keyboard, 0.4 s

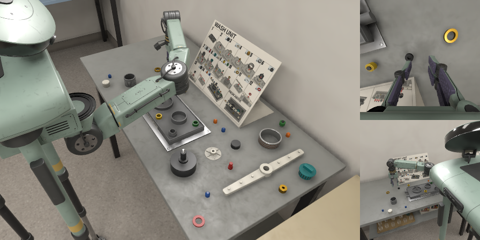R -37 770 1175, 0 100 0, -26 0 96, 40. Base. Camera 824, 0 69 72, 100 0 0

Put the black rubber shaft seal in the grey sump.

> d2 f15 s25
